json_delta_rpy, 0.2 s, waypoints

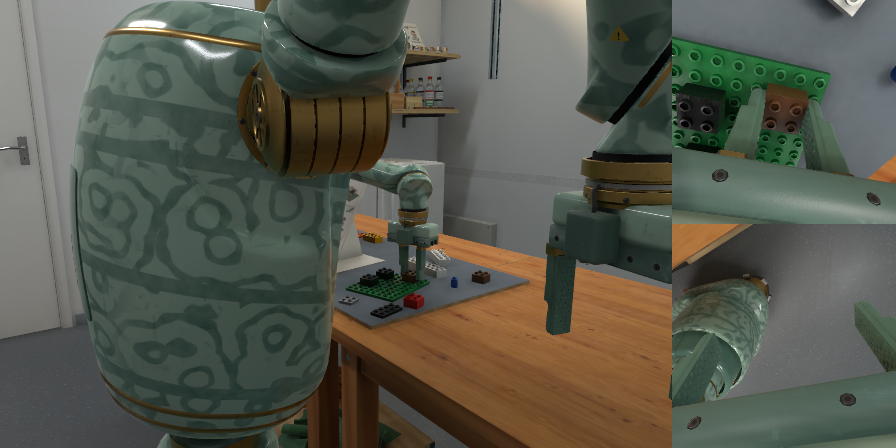R 294 -373 206, 0 0 -100, 0 -100 0, 110. L 489 352 37, 0 0 -100, 52 -85 0, 30. Base. Camera -36 -654 386, 31 93 -20, 95 -32 -1

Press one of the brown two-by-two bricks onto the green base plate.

{"right": {"position": {"x": 0.2, "y": -0.3, "z": 0.0}}, "left": {"position": {"x": -0.6, "y": 0.1, "z": -13.1}, "rotation": {"roll": -0.5, "pitch": -0.1, "yaw": 0.5}, "grip": 0.19}, "base": {"forward": -0.1, "left": 0.0, "turn_left": 0.0}}
